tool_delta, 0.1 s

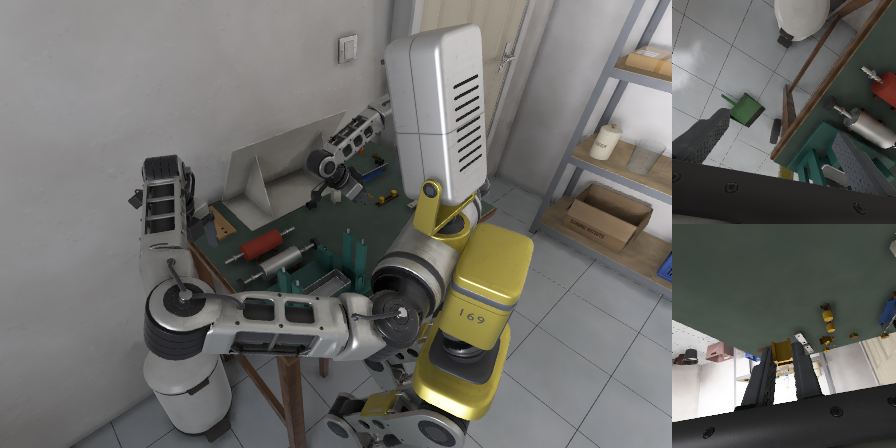R 97 667 901, 59 74 33, -48 0 87, 18. L -291 583 567, 0 100 0, 50 0 86, 110. Base. Camera 805, 1 65 76, 100 -2 0

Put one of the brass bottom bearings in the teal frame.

R511458459530500533482 L500500500 B500500500
